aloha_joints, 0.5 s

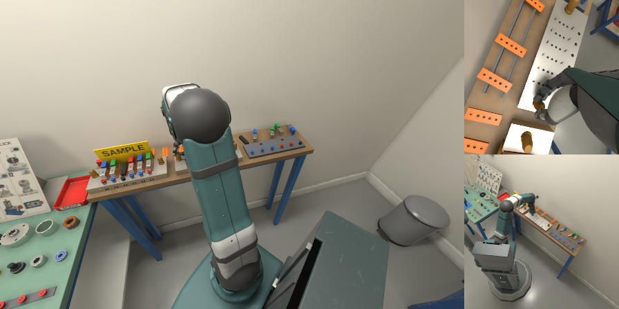R joints 26 17 103 59 122, 516 -201 59, 53 31 -79, -67 -42 -61, 15, tips 5 32 123, 23 54 123, 9 71 125. Torso joints 544. Base. Head -53 44. Camera -9 106 600, 43 -57 -70, -80 -60 0
[0.456, 0.301, 1.799, 1.022, 2.133, 0.16, 0.005, 0.032, 0.123, 0.023, 0.054, 0.123, 0.009, 0.071, 0.125, 0.544, 0.000, 0.000, 0.000, -0.924, 0.768]

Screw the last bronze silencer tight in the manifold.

[0.445, 0.290, 1.816, 1.036, 2.283, 0.00, 0.024, 0.068, 0.106, 0.022, 0.046, 0.120, 0.006, 0.050, 0.117, 0.544, 0.000, 0.000, 0.000, -0.923, 0.767]
